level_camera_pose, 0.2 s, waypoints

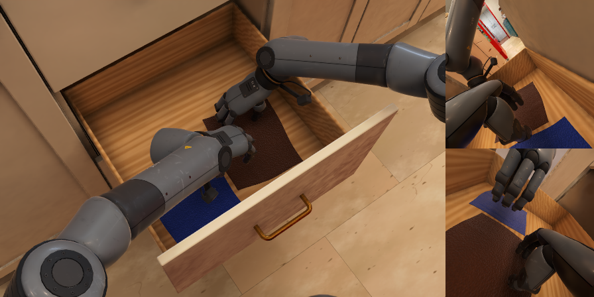R 51 1007 522, -1 100 -1, -94 -1 -34, 44, tips 17 17 124, 26 77 125, 6 77 124, -15 77 121. L 25 936 384, 3 100 2, -80 4 -60, 43, tips 17 -17 124, 26 -77 125, 6 -77 125, -15 -77 121. Camera 1464, 0 91 41, 100 -1 0
R513752380499600499406499466044t500500500i500500500m500500500r500500500 L506734346503600502420504440043t500500500i500500500m500500500r500500500

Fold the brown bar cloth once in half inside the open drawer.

R512752382499600499407499462044i500500499m500499500r500499500 L518739351502600501414502449043
